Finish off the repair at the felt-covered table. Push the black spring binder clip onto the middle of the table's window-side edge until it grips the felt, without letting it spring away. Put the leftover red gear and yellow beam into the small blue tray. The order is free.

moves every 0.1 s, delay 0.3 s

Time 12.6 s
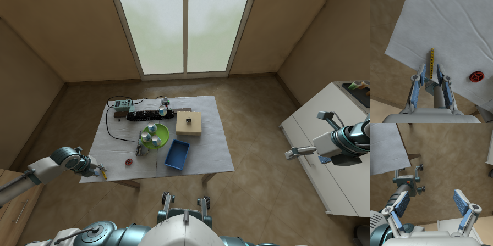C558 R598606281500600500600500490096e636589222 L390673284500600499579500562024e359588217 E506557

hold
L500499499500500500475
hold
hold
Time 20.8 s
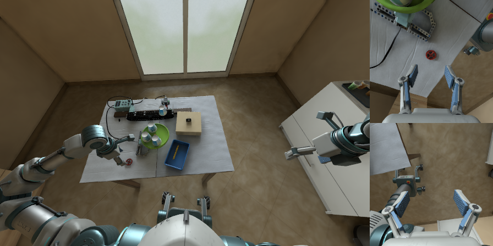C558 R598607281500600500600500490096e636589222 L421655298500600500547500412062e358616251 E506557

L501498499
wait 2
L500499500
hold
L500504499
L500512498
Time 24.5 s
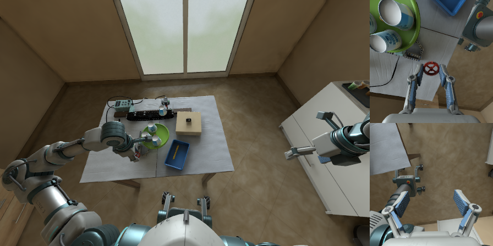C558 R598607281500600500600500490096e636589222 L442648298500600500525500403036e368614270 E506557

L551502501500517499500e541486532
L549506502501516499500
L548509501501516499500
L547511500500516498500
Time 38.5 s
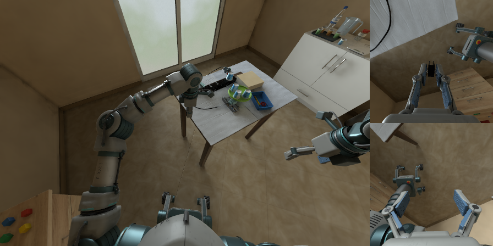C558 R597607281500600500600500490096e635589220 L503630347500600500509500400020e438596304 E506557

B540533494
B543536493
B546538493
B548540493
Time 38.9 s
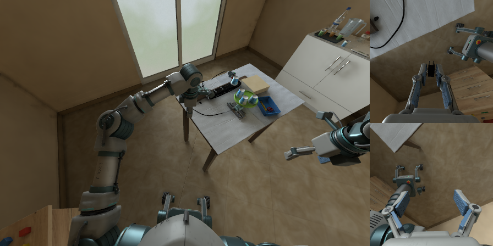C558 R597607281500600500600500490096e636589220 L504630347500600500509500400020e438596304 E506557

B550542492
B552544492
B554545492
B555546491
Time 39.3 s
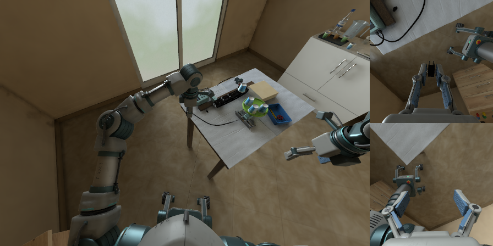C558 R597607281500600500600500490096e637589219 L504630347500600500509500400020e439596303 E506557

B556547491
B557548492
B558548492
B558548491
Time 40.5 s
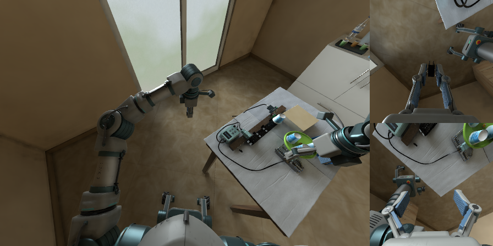C558 R598607281500600500600500490096e637589218 L505630346500600500509500400020e440596302 E506557

B543536493
B540534494
B536531495
B533528495
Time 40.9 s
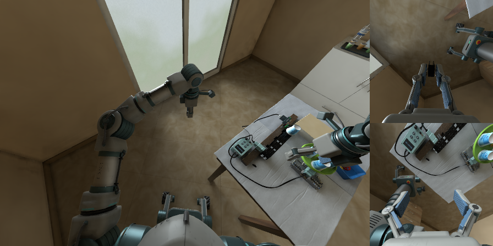C558 R598607281500600500600500490096e638589218 L505630346500600500509500400020e440596303 E506557

B531526495
B527523496
B523519497
B518515497
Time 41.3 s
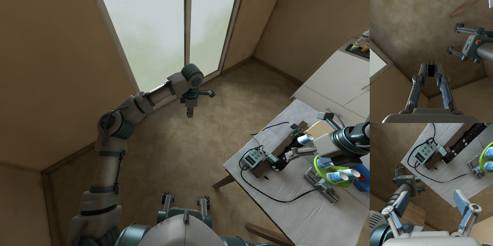C558 R598606281500600500600500490096e638589219 L505630346500600500508500400020e440596304 E506557

B514512497
B510508498
B506505499
B503502499
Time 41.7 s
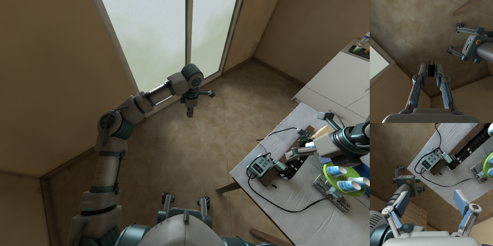C558 R598606281500600500600500490096e637589220 L505630346500600500509500400020e440596304 E506557

B505503495
B512505488
B520509481
B527513473
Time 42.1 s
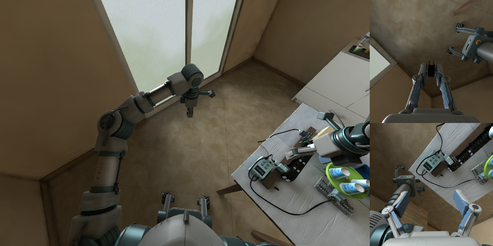C558 R598607281500600500600500490096e636589221 L505630346500600500509500400020e439596305 E506557

B534516467
B541518461
B546520455
B552522449
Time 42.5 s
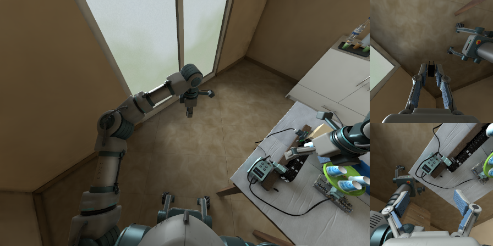C558 R597607281500600500600500490096e635589221 L504630347500600500509500400020e437596303 E506557

B556523446
B560525442
B562526439
B565527437
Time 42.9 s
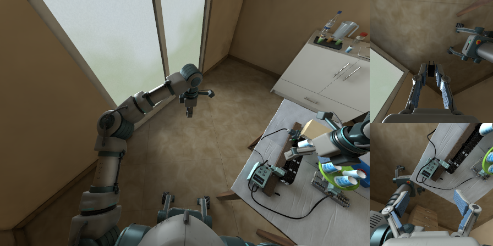C558 R597607281500600500600500490096e636589221 L504630347500600500509500400020e437596302 E506557

B566527437
B566527436
B565527437
B563526439
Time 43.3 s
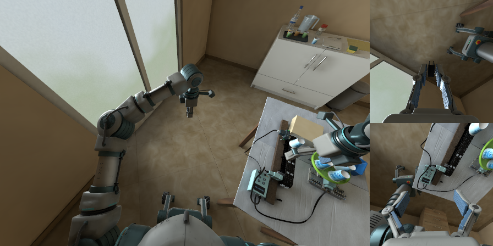C558 R598607281500600500600500490096e637589221 L505630347500600500509500400020e438596301 E506557

B561525441
B558524444
B553523449
B547521454
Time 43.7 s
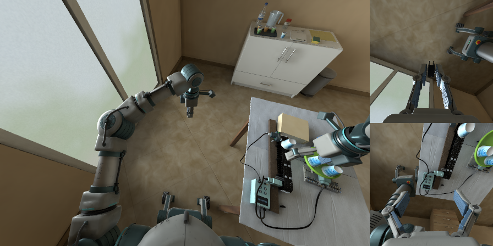C558 R598606281500600500600500490096e637589220 L505630346500600500509500400020e439596301 E506557

B543519458
B537516464
B530513471
B522510478
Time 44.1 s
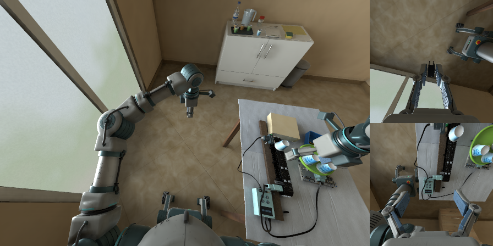C558 R598607281500600500600500490096e637589220 L505630346500600500508500400020e439596302 E506557

B515507485
B508504492
hold
hold
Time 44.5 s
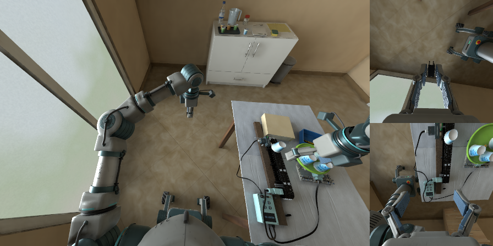C558 R598607280500600500600500490096e636589220 L505630346500600500509500400020e439596304 E506557

hold
hold
hold
hold
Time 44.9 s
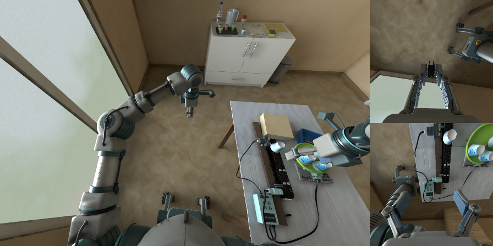C558 R598607281500600500600500490096e636589221 L505630346500600500509500400020e439596306 E506557

hold
hold
hold
L502501497502502498500
L507503495505505495500
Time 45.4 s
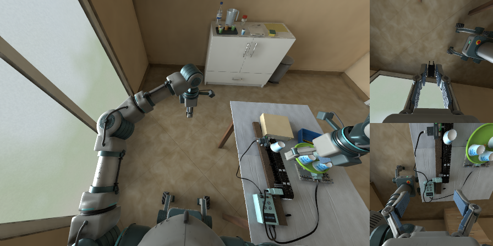C558 R598607281500600500600500490096e635589221 L505630346500600500509500400020e438596306 E506557

L511505492507508492500
L514507491509510491500
L516508490510511490500
L516507490510511489500
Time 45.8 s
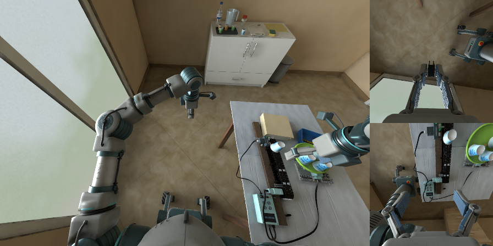C558 R598607281500600500600500490096e635589221 L506631346503600503505503400020e436597306 E506557

L515507490510511489500
L515507490510511489500
L515508490510511489500
L515508490510511489500
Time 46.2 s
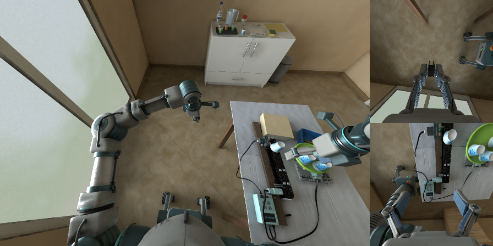C558 R598607281500600500600500490096e635589221 L514635342521596517489520403020e430602307 E506557

L515507490510511489500e490516500
L516507489510511489500e490514499
L516508490511511489500e492517499
L516507490511511490500
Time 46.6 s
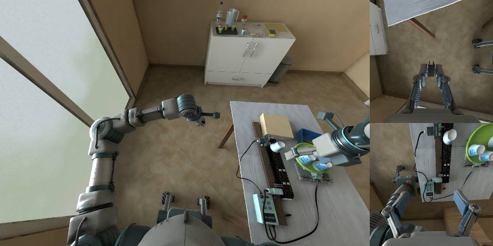C558 R598607281500600500600500490096e635589221 L521639338539588527478537410020e424608307 E506557

L516507489510512490500
L516507489510511489500
L516508489510511489500
L515508489510511489500
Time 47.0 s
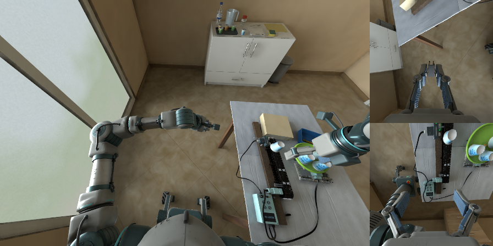C558 R598607281500600500600500490096e636589221 L529643334556576532471554421020e420615307 E506557

L515508489510511489500
L515507489511511489500
L515507489511511489500
L516507488510511490500
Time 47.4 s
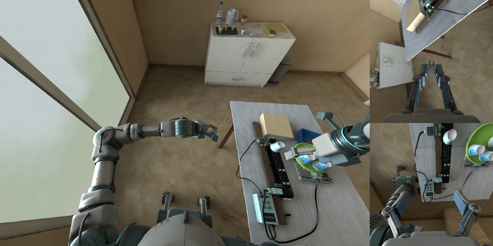C558 R598607281500600500600500490096e636589221 L536647330572562531469570436020e418624306 E506557

L516507488510511490500
L515506489510511489500
L515507489510511489500
L515508489510511489500
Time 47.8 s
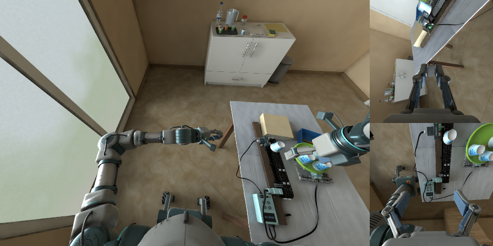C558 R598607281500600500600500490096e636589221 L544651325585545526471583453020e418634304 E506557

L515508489511511489500
L514507488511511489500
L514506488510511490500
L513507488510511490500
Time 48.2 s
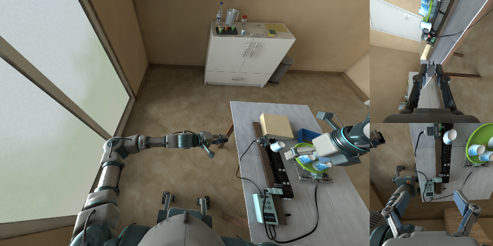C558 R598607281500600500600500490096e636589221 L551655321595527517478593470020e419642302 E506557

L514507488510511490500
L514507488510511490500
L512505490508509492500
L508504493506506494500
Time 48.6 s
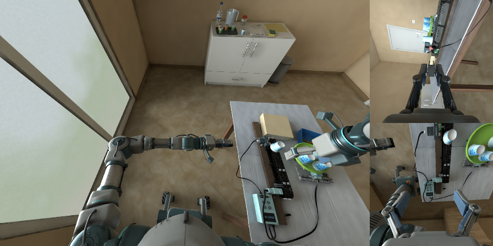C558 R598607281500600500600500490096e636589221 L557659316599511503490599488020e423642303 E506557

L503501496503503497500
hold
L499498499
hold
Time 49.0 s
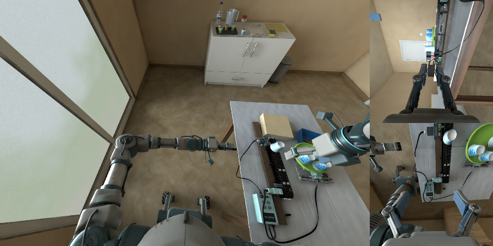C558 R598607281500600500600500490096e635589221 L562661313600500492500600500020e430640305 E506557

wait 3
L500506498
L501515498
L503526498
L505533497500501500500
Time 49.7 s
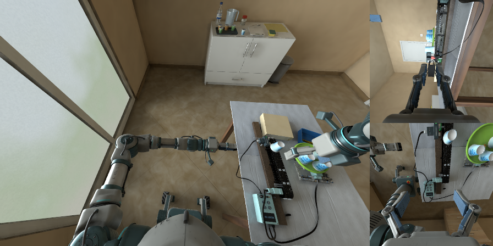C558 R598607281500600500600500490096e635589221 L562661313600500492500600500020e431640305 E506557

L506534496
L506530497
L507518497
L508506497
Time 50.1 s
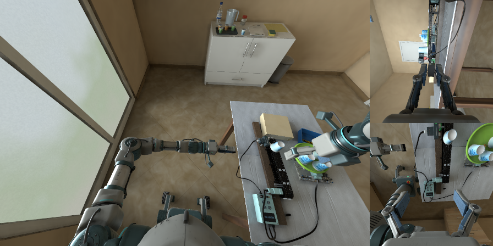C558 R598607281500600500600500490096e635589221 L564672312600500491500600500020e435646303 E506557

L507499498
L505498498
Le507496502
hold
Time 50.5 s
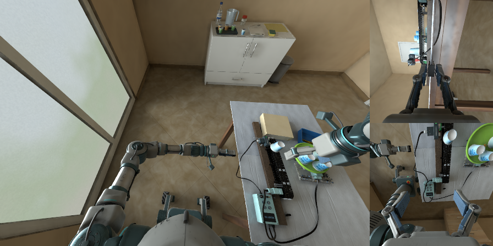C558 R598607281500600500600500490096e635589221 L567681311600500491500600500020e440652301 E506557

hold
hold
hold
L501498499
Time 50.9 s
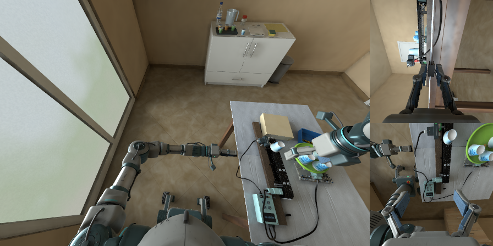C558 R597607281500600500600500490096e635589221 L569681311600500491500600500020e441651301 E506557

L503497499
L504497499
L505498499
L505499499
L504499499
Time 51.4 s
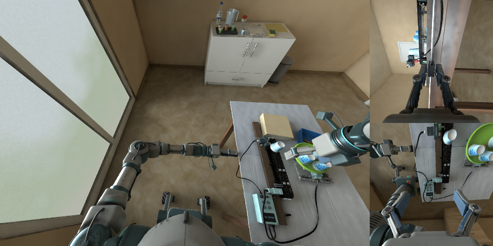C558 R597607281500600500600500490096e635589221 L570681311600500491500600500020e442651301 E506557

hold
hold
hold
L503499498
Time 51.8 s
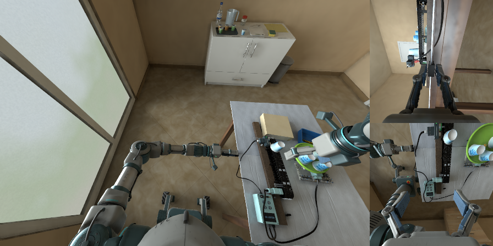C558 R598607281500600500600500490096e636589222 L571681311600500491500600500020e444651301 E506557

L502499498
hold
L502500498
L503499499
hold
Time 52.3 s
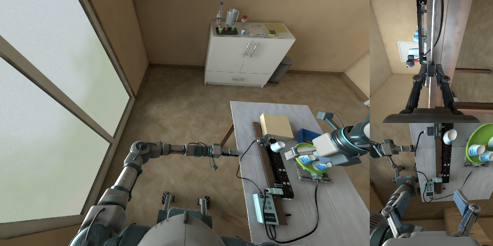C558 R598607281500600500600500490096e636589221 L571681311600500491500600500020e444651301 E506557

L499499499
hold
hold
hold
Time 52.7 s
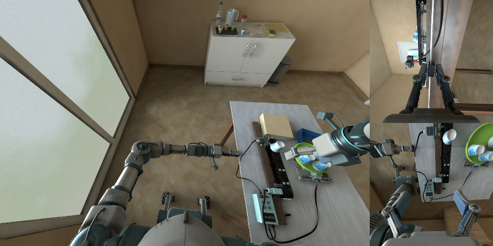C558 R598607281500600500600500490096e635589221 L572681311600500491500600500020e444651301 E506557

hold
L500498499
L502498499
L504499499
L506499498
L506499498
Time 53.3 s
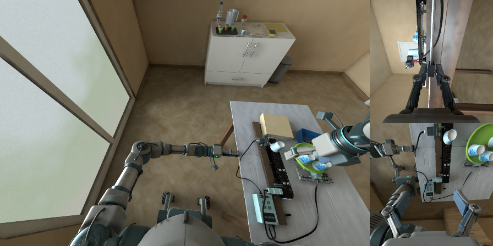C558 R597607281500600500600500490096e635589222 L572681311600500491500600500020e444651301 E506557

L507499498
L505499499
L505499498
hold
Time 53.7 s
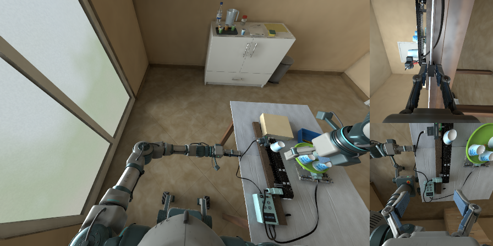C558 R597607281500600500600500490096e635589222 L574681311600500491500600500020e447652301 E506557

hold
L503499499
L501499499
hold
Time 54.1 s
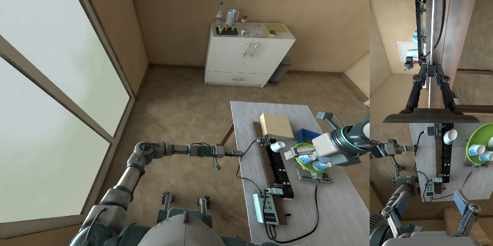C558 R598607281500600500600500490096e636589222 L576681311600500491500600500020e449652301 E506557

hold
hold
L502499499500501500527
hold
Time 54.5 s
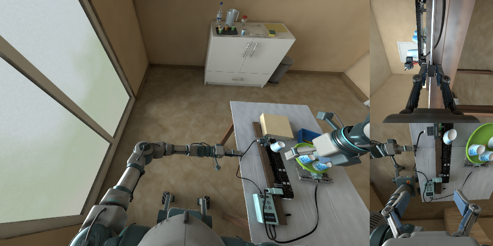C558 R598607281500600500600500490096e636589221 L575681311600500491500600500020e448652301 E506557

hold
hold
L498497498
hold
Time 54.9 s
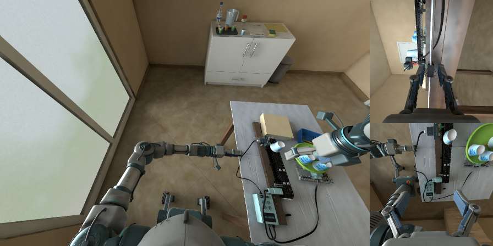C558 R598607281500600500600500490096e636589221 L576682310600500490500600500038e448651301 E506557

hold
hold
hold
L491499501
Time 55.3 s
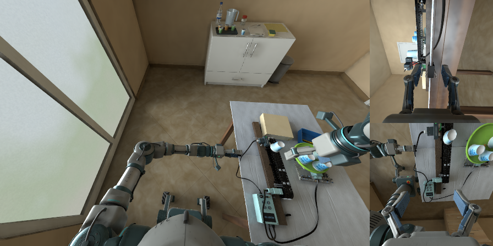C558 R597607281500600500600500490096e635589221 L575681310600500490500600500047e448651301 E506557

L481499502
L470497502
L464494502500500499511
L461488503
L461481503500500500525e465482505
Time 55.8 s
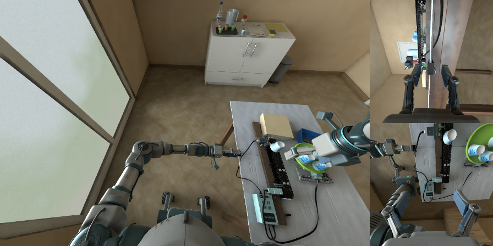C558 R597607281500600500600500490096e635589221 L571682311600500491500600500047e444651301 E506557

L461474503e465475505
L464471502500501500509
L472474501500501499500
L480480500
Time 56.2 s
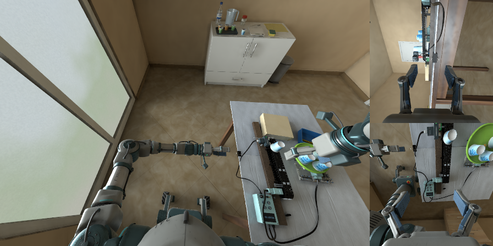C558 R597607281500600500600500490096e635589221 L556677312600500491500600500071e428647302 E506557

L490488500
hold
L499498499
hold
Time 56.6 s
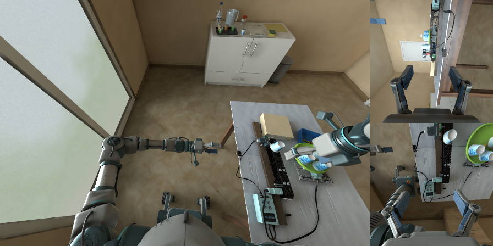C558 R598607281500600500600500490096e636589221 L544667313600500491500600500080e416639302 E506557

hold
hold
hold
hold
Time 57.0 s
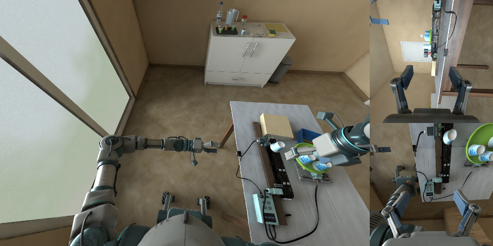C558 R598607281500600500600500490096e636589221 L543666313600500491500600500080e415638302 E506557

hold
hold
hold
hold
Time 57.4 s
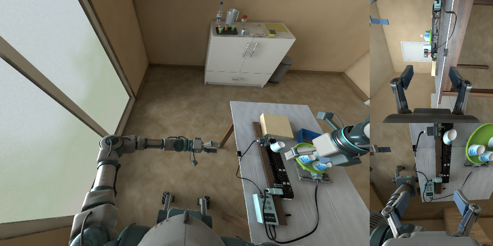C558 R598607281500600500600500490096e636589221 L543666313600500491500600500080e415638302 E506557

done
